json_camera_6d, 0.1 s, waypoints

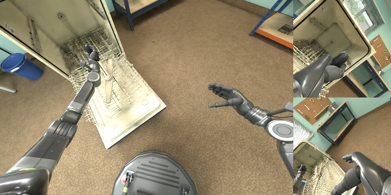R 293 -12 440, -90 -12 42, 33 -81 49, 96, tips 15 -12 123, 21 106 124, 4 106 125, -13 107 122, -28 104 102. L -303 -316 620, 46 -85 26, 88 42 -20, 0, tips 37 -76 93, 21 -40 67, 5 -37 65, -10 -36 53, -28 -33 56. Camera 800, -11 -41 -91
{"right": {"position": [0.293, -0.012, 0.440], "rotation": [-0.282, -0.580, -0.765, 0.332, -0.807, 0.489], "gripper": 0.096, "thumb": [0.015, -0.012, 0.123], "index": [0.021, 0.106, 0.124], "middle": [0.004, 0.106, 0.125], "ring": [-0.013, 0.107, 0.122], "little": [-0.028, 0.104, 0.102]}, "left": {"position": [-0.303, -0.316, 0.620], "rotation": [-0.058, -0.326, -0.944, 0.884, 0.422, -0.200], "gripper": 0.000, "thumb": [0.037, -0.076, 0.093], "index": [0.021, -0.040, 0.067], "middle": [0.005, -0.037, 0.065], "ring": [-0.010, -0.036, 0.053], "little": [-0.028, -0.033, 0.056]}}

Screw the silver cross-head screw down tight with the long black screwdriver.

{"right": {"position": [0.292, -0.012, 0.440], "rotation": [-0.290, -0.584, -0.759, 0.334, -0.804, 0.491], "gripper": 0.096, "thumb": [0.015, -0.012, 0.123], "index": [0.021, 0.106, 0.124], "middle": [0.004, 0.106, 0.125], "ring": [-0.013, 0.107, 0.122], "little": [-0.028, 0.104, 0.102]}, "left": {"position": [-0.292, -0.309, 0.615], "rotation": [-0.075, -0.314, -0.947, 0.792, 0.558, -0.247], "gripper": 0.000, "thumb": [0.033, -0.083, 0.087], "index": [0.021, -0.042, 0.063], "middle": [0.006, -0.041, 0.064], "ring": [-0.010, -0.038, 0.059], "little": [-0.028, -0.033, 0.056]}}
